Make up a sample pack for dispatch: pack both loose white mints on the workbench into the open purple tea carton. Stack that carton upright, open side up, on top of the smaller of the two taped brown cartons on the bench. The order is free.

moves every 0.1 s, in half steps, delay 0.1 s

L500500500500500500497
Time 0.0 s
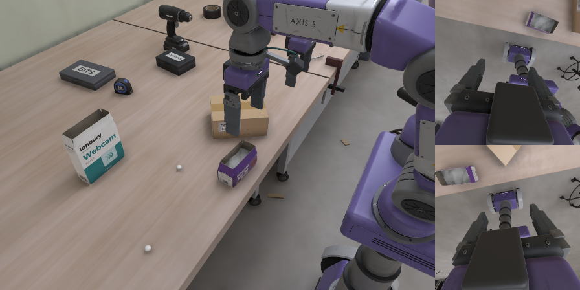C542 R557628462500600500554500584094e628550453 L512606385500600501554499584094e572550340

R508500502 L495506498
R519498507 L484518493502500501492
R537500510 L468534488
R554500512 L454550481501500503487
R568500514 L441562475
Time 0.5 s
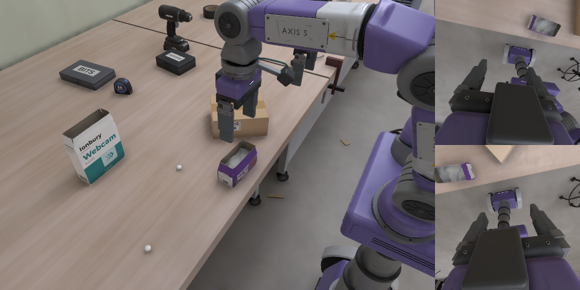C542 R563628463500600500554500584094e632550453 L507611383500600501554499584081e570550341

R578500518 L436568471501500503495
R573502518 L434572472
R561502515 L435574475503500503494
R544500509 L433576474
R530498507 L429578472500500504495
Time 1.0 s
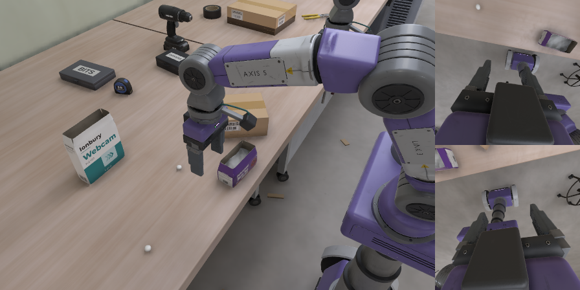C542 R581628467499600500554500584094e650548453 L489631376498600503554499584070e558556345

R516500503 L428578474502500505500
R506500501 L431576473503500503495
L431576473501500503500
L433580474500500504494
L435580475502500505500
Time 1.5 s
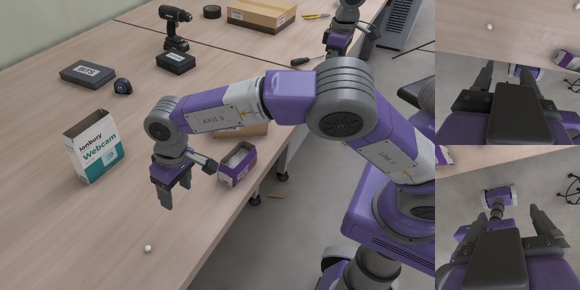C542 R585628468500600500554500584094e654548452 L470652368495600504554499584054e543568348

L435578475503500503495
L438578476503500503500
L444582479503500503495
L454576481
L465564486500498504500
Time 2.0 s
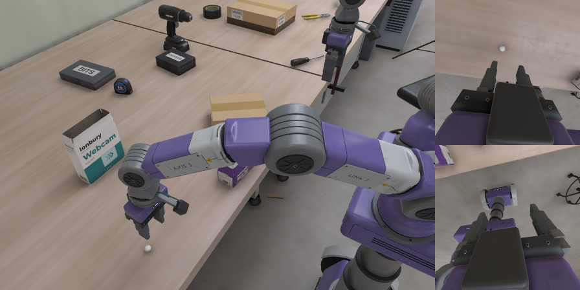C542 R584628468500600500554500584094e654548452 L454674362493600506554499584044e528589349

L475546493
L486532498501500503500
L493520501
L497508501500500500503
hold
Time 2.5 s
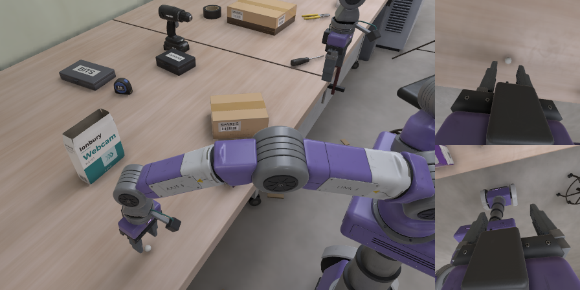C542 R584628468500600500554500584094e654548452 L449685360491599506554499584044e524601349

hold
hold
L500500500502500501503
L500500500502500501495
hold
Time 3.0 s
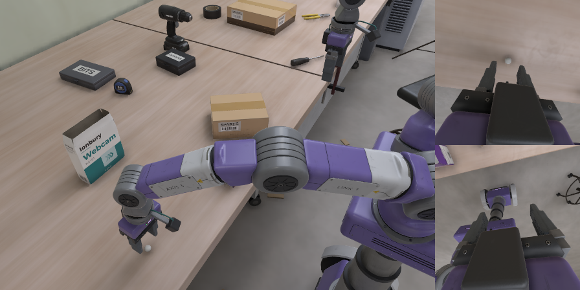C542 R584628468500600500554500584094e654548452 L449684360491599507554499584047e523601349

hold
L499502502498500499497
L498514504
L498530505500500500497
L497540503
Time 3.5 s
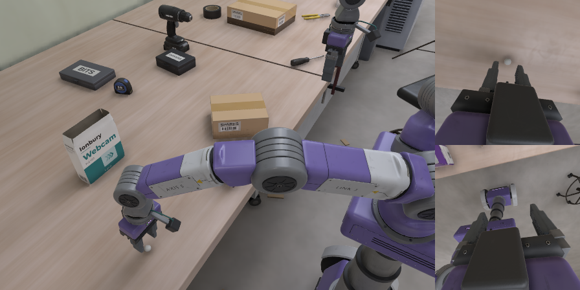C542 R585628468500600500554500584094e654548452 L449686361492599506554499584036e523602350

L497542503500500500494
L497536501
L497524501
L500512500
L500504500
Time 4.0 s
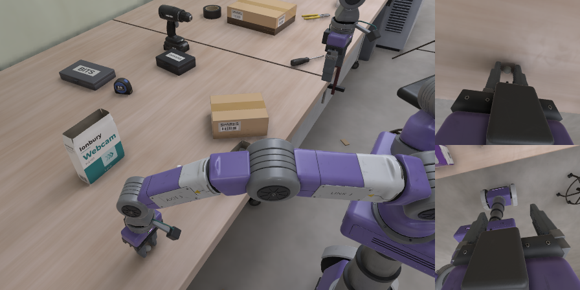C542 R584628468500600500554500584094e654548452 L448695361492599506554499584030e521609350

hold
L500500500500500500470
hold
hold
hold
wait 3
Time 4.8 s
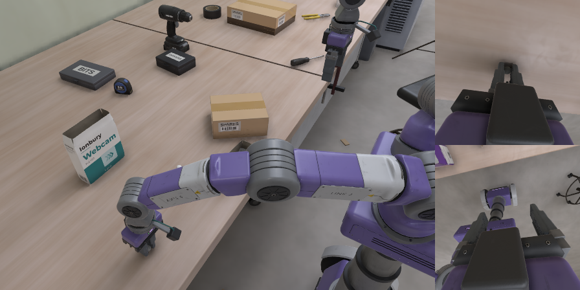C542 R584628468500600500554500584094e654548452 L448696361491599506554499584017e521609350

hold
L505484504
L511468509
L525456527502502496500
L539450544502504495500
L553450562502504495500
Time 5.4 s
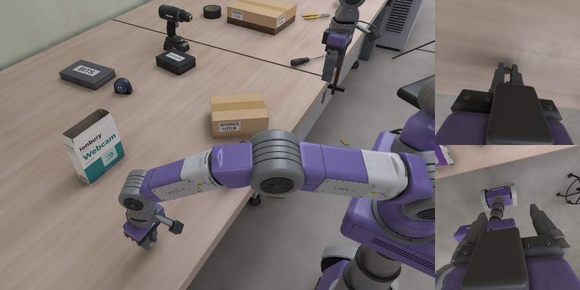C542 R584628468500600500554500584094e654548452 L451690364492599507554498584016e523602351

L563454573503504493500
L570460578503502493500
L571466576503502493500
L569474575503504493500
L569478575503504493500
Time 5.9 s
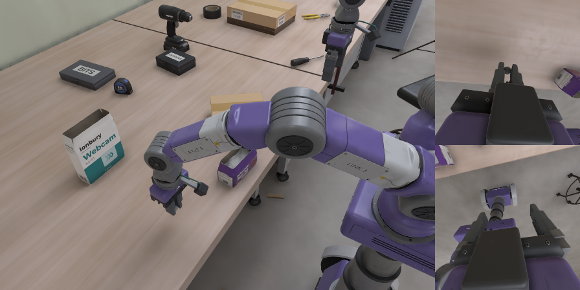C542 R585628468500600500554500584094e654548452 L468678383498600510556493582016e531584356

L568478577502502495500
L567478579502502495500
L572480579503504493500
L572484577503504493500
L571488576502502495500
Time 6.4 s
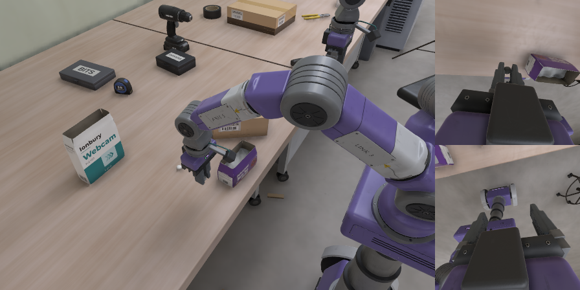C542 R585628468500600500554500584094e654548452 L487672404504599512558488580016e538574363

L567490575502502495500
L559494564502504495500
L550500554502504495500
L536506536502502495500
L523508522
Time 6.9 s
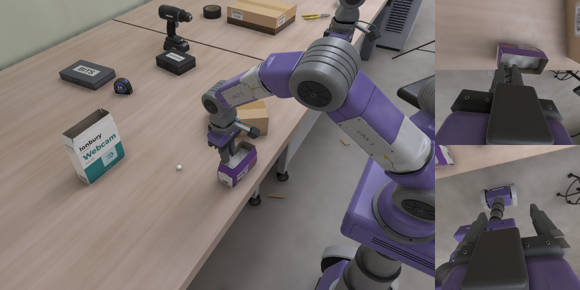C542 R585628468500600500554500584094e654548452 L505670423509599514560483578016e543571370

L510506511
hold
hold
hold
hold
L500512500
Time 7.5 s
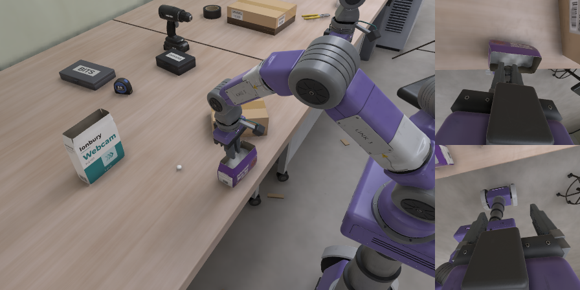C542 R584628468500600500554500584094e654548452 L508671426510598515560482578016e543571372

L502526501
L504542502
L505554504
L506558507
L505554509500498500500
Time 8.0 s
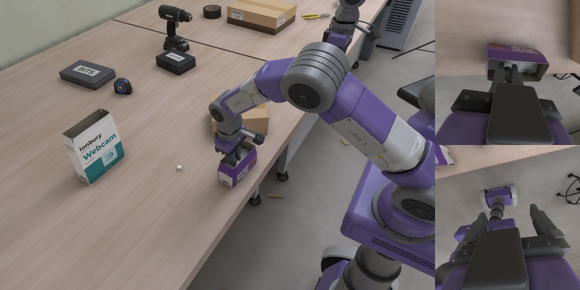C542 R584628468500600500554500584094e654548452 L509681426510598514560482578016e540575374

L503546508
L504538506
L504526502
L502518501500500500515
L502510501500500500512
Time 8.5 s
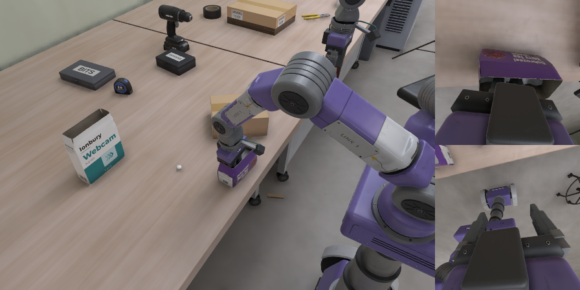C542 R584628468500600500554500584094e654548452 L510692428510598515559482579016e537581378

hold
hold
hold
hold
hold
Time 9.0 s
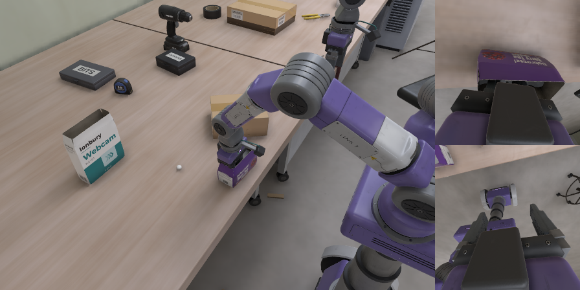C542 R584628468500600500554500584094e654548452 L510693428510598515559482579028e537582379

hold
L500496500
L499484497
L498470495
R500500500 L496448494
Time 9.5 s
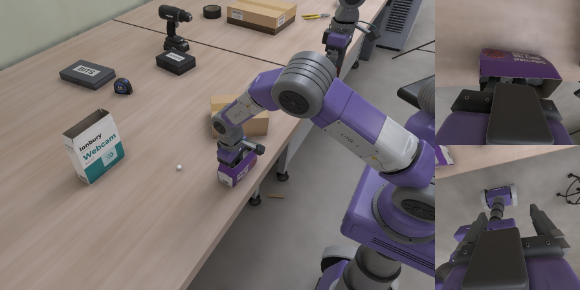C542 R584628468500600500554500584094e654548452 L510690428510598515559482579028e537581378

L493430492500502500504
L477422494499500502500
L458426496499500506500
L429456505499500511500
L406490512500498513503
